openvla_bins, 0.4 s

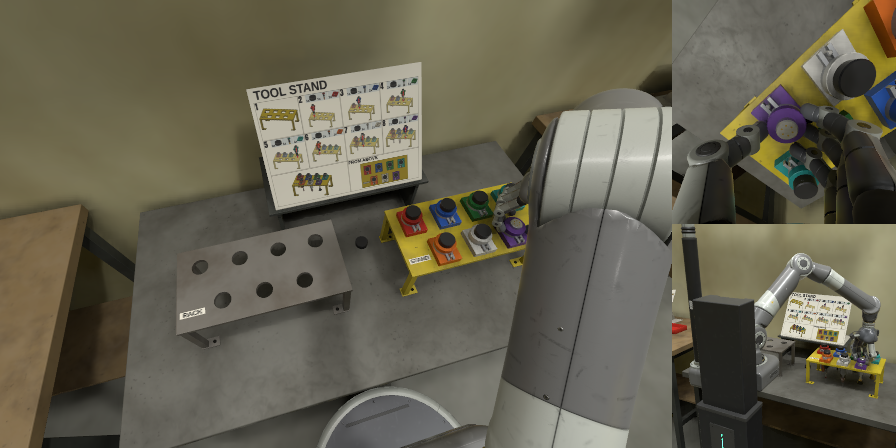R 456 -5 784, -3 53 85, -87 -44 24, 44, tips 0 -32 176, 30 30 178, 0 36 179, -30 20 175. Base. Camera 839, 0 -54 -84

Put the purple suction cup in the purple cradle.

128 128 128 128 128 128 99 128 118 128 128 138 128 128 136 128 128 140 129 128 128 128
